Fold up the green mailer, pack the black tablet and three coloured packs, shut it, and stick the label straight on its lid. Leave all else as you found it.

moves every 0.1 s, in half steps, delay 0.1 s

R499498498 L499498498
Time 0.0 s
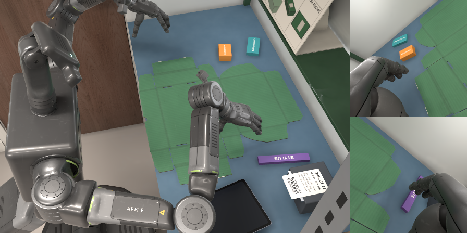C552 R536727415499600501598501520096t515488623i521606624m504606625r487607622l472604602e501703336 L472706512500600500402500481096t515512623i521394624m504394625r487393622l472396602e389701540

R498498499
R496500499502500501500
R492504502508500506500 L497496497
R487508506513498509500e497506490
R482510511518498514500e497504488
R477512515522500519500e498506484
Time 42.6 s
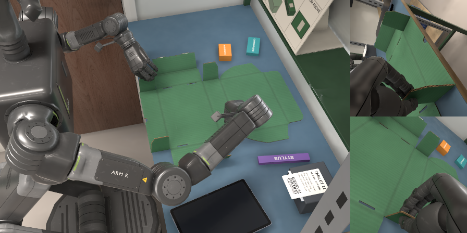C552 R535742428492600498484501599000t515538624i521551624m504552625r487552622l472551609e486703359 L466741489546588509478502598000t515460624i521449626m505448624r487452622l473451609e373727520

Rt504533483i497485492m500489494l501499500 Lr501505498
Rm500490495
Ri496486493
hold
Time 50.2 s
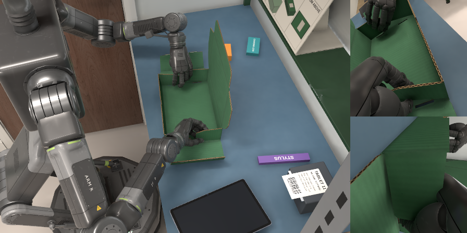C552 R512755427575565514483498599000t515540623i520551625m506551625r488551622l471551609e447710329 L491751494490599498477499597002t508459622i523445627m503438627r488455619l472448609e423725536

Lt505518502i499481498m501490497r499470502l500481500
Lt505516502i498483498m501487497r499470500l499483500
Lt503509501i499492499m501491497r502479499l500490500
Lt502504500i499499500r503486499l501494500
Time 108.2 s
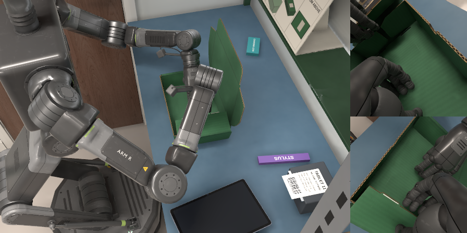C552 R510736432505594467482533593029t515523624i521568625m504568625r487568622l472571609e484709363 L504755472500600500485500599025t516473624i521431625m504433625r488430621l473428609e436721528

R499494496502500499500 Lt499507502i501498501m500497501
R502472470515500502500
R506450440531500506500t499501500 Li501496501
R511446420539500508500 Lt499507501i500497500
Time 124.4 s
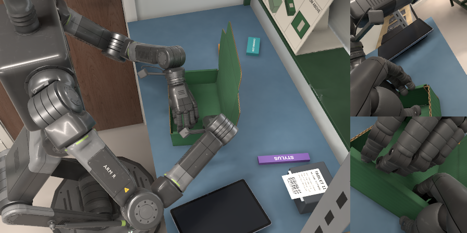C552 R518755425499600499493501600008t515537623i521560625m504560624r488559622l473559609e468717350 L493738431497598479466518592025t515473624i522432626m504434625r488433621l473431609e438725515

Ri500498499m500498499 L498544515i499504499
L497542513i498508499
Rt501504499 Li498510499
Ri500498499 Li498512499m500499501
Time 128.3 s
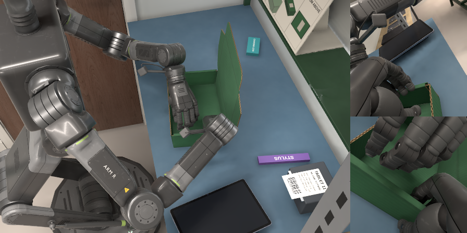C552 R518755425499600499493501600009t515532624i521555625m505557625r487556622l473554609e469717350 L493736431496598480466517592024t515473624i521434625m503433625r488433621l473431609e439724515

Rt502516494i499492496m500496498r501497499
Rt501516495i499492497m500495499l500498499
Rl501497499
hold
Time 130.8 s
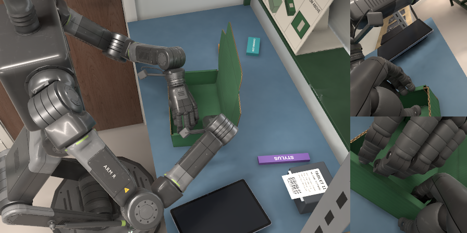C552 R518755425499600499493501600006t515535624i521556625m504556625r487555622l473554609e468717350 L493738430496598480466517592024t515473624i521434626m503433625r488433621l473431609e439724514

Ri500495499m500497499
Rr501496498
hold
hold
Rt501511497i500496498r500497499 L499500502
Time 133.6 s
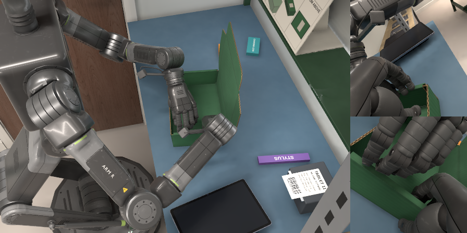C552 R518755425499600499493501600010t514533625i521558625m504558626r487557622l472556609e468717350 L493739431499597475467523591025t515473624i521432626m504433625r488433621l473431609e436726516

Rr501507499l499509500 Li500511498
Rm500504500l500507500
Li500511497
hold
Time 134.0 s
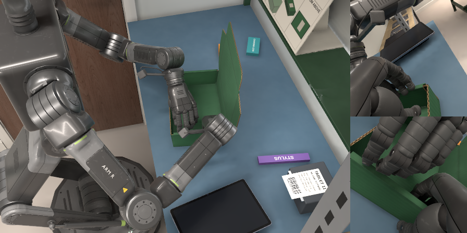C552 R518755425499600499493501600020t515529625i521564625m504565626r487564622l472566609e468717350 L493739431499597475466523591025t515473624i521432626m504433625r488433621l473431609e436726516

Li499512497
hold
Lm499500500
hold
Li499513498
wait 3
R505502503 Li498513497
R507502502 Li498514497
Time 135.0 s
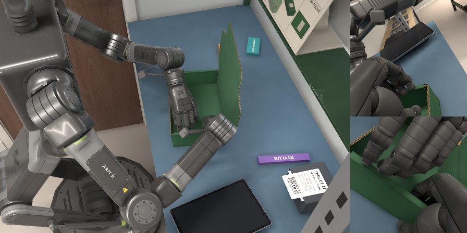C552 R518755425499600499493501600020t515529625i521564625m504565626r488565621l472567609e468717350 L493739431499597475466523591025t515473624i521433626m504434625r488433621l473431609e436726516

hold
hold
Rt500503500i500498500m500497500r500499500l500498500 Li500514497m501500500
Rt500506500i500495500m500494500r500495500l500494500
Rt500506500i500495500
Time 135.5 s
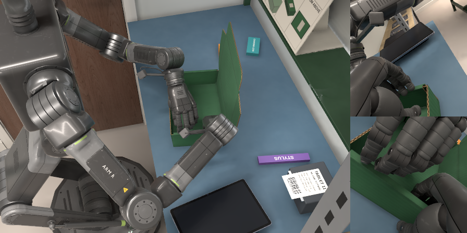C552 R518755425499600499493501600019t515529625i521564625m504564626r488565621l472567609e469717350 L493739431499597475467523591025t515473624i520433626m504434625r488433621l473431609e436726516

Rt500505500i500495500m500494500r500495500l500494500
Rt500505500i500495500m500494500r500495500l500494500
Rt500501500i500494500m500494500r500495500l500494500 Li499514496
Rt500502499i500497500m500498499r500495500l501494500 Li499515496
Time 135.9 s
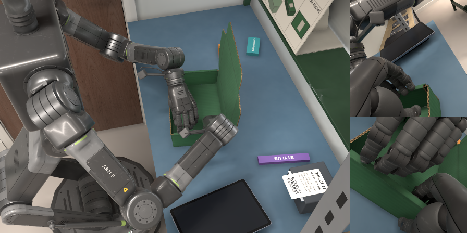C552 R518755425499600499493501600007t515535625i521558626m504557626r488558622l472559609e469717350 L493739431499597475466523591025t515473624i521433626m504434625r488433621l473431609e436726516

R502502501t500507498i500497499m500498498r500494500
Rt501512497i500496498m500497498r500499500
Rt501514495i500495497m500496498r500498499 L497536511m499500500
Rr500497499l500498499 L498526509
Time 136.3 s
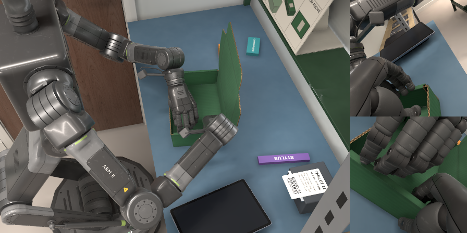C552 R518755425499600499493501600005t515536625i521556626m504556626r487555622l472554610e469717350 L493739431499597475466523591024t515473624i521433625m504434625r488433621l473431609e436726516

Rt501513496 L497518505
Rt501512496r501497499 L497508503
Rr501496498 L497500503
L499492502i500514496
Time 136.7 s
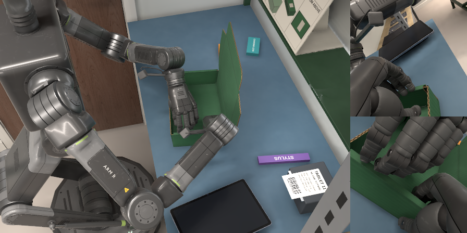C552 R519755425499600499493501600005t515536624i521556625m504556626r487555622l472554609e469717350 L493738430497598478466520592023t515473624i520437625m504434625r488433621l473431609e437725515

L501488502i500502499
Rr500498499l500499500 L499488502i501490503
Li501487503
L499502502
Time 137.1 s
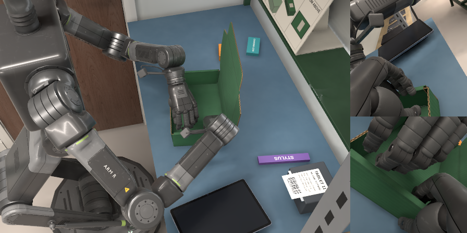C552 R519755425499600499493501600005t516536624i521556625m504555625r487554622l472553609e469717350 L493737431496598480466517592021t515473624i521440624m504434625r488433621l473431609e439724515

Li500496501
hold
hold
L499502502
Rt500510497i499496499m501498499 L499504504
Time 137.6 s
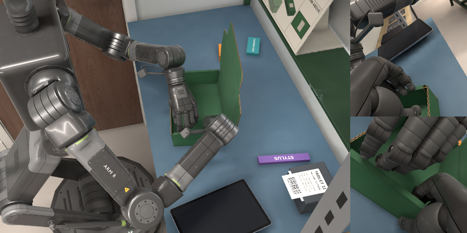C552 R519755425499600499493501600005t516536624i521556625m504555625r487555622l472553610e469717350 L493738431496598480466517592024t515473624i521434626m504434625r488433621l473431609e439724515

Rt500509497i499497499 L500506506
L500508506
Rt499508498 L498512507
Rm500498500 L498518509
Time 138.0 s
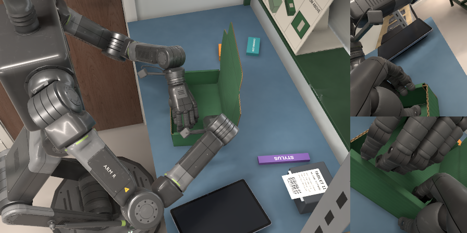C552 R519755425499600499493501600005t515535624i520556625m504556625r487555622l472553610e469717350 L493738431496598480466518592024t515473624i521433626m504434625r488433621l473431609e438724515

Ri500498500m500499500 L498526509
Rt500507498 L496532509
L497538511
L497542511
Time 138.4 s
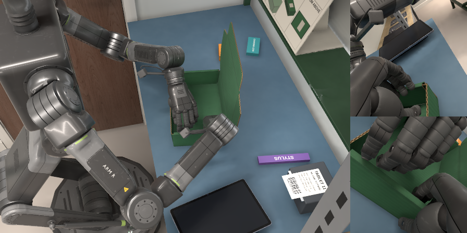C552 R519755425499600499493501600006t515535625i521557626m504556626r487555622l472554610e469717350 L493739432498597477466521592025t515473624i521432625m504434625r488433621l473431609e437725516

L499542511i499504500
L498542509
Li499505500
Li499506500
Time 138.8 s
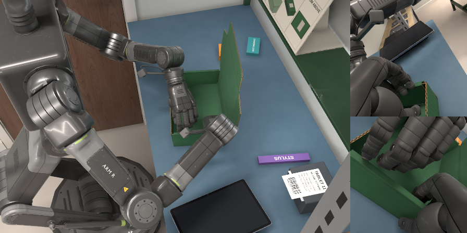C552 R519755425499600499493501600006t515535625i521557626m504556626r487555622l471554610e469717350 L493739432498597475466522591026t515473624i521431625m504434625r488433621l473431609e436726517

Li499507500
hold
Li499508499
Rt501511497i500495498m500497499r501497499l502498499
Rt502515495i500493497m500496498r501496498 L498542509i499508499
Rt501508498i500497499m500498499r500498499l501499500 L499544511
Rt500499500i500501500m500501500r499500500l499500500 Li499509499
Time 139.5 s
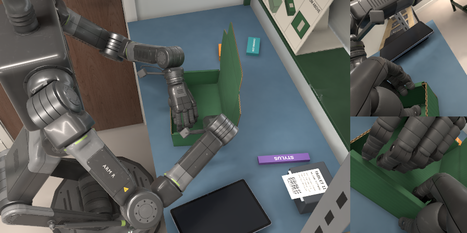C552 R519755425499600499493501600005t515536624i521556625m504556626r487555622l472554610e469717350 L493739432498597475466523591025t515473624i521432625m504434625r488433621l473431609e436726517

Rt500498500r500501500l500501500
Rt500498500i500502500m500502500r500502500l500502500
Rt500498500i500503500m500503500r500503500l500502500 Li499510499
Rt500497500i500503500m500503500r500503500l500503500
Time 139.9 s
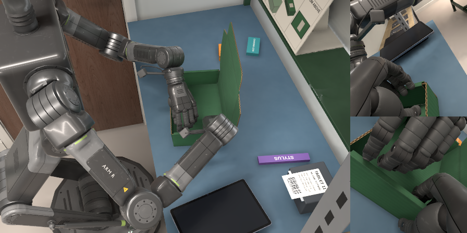C552 R518755425499600499493501600009t514533625i521558626m504558626r487557622l471555610e469717350 L493739432498597475466523591025t515473624i521432625m504434625r488433621l473431609e436726517

Rt500493500i500508500m500509500r501509500l501512500 Li498511499
Rt501495500r501509500
Rm500505499l500508499 Li499511498
Rl501504499 Li499511498
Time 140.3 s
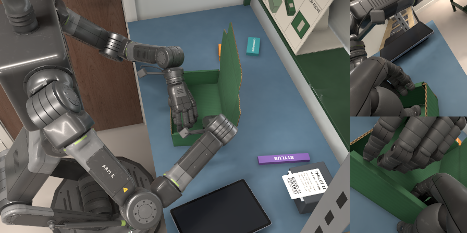C552 R518755425499600499493501600023t515528625i521566625m504566626r488566622l472567610e469717350 L492739432498597475466523591025t515473624i521432626m504434625r488433621l473431609e436726517

Li499512498
L499544511
hold
Li499512497
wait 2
Rt500498500i500502500m500502500r500502499l500502500 L499538511
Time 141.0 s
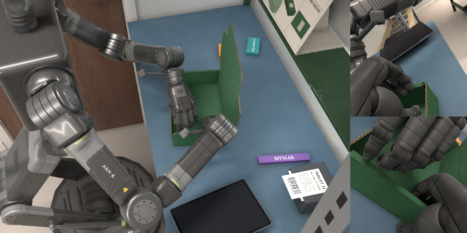C552 R518755425499600499493501600024t515527625i521567626m504567625r488567622l473569609e469717350 L493739432498597475466523591024t515473624i521433626m504434625r488433621l473431609e436726517

L500530508
Ri500501500r500501500 L500524506i500512497
L499516504i500512497
L497510505
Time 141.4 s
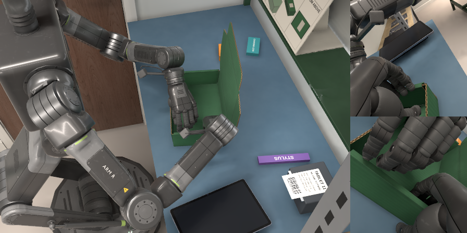C552 R519755425499600499493501600027t515526625i521568626m504568625r488569621l473571609e469717350 L493739432497597476466521592024t515473624i521434625m504434625r488433621l473431609e436726516

L497502503
L498494501i500507498e506498490
L499478496i500493502
L499474498i500490502
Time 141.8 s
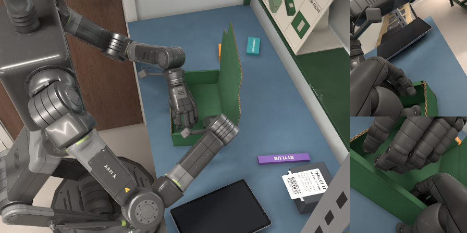C552 R519755425499600499493501600028t515526625i521568626m504569625r488569622l473571609e469717350 L493739432496598480466518592019t515473624i521444623m504434625r488433621l473431609e437725516

L500472500i500492502
L499480502
hold
Li500499500
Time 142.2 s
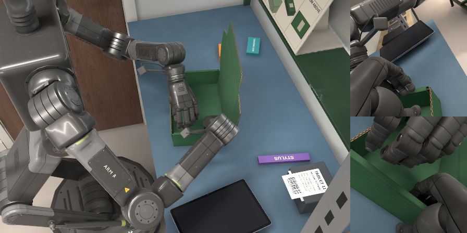C552 R519755425499600499493501600028t515526625i521568626m504569625r488569622l473571609e469717350 L493734432496598480466517592024t515473624i521434625m504434625r488433621l473431609e439724515

hold
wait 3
R496496501
R494496502
L498498501
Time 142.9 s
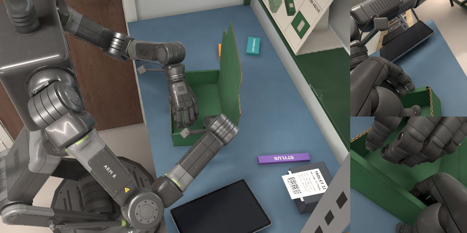C552 R519755425499600499493501600028t515526625i521568626m504569625r488569622l473571609e469717350 L493734432496598480466517592024t515473624i521434625m504434625r488433621l473431609e439724515

hold
hold
hold
R498456499 L493476535
R495414497 L487458572
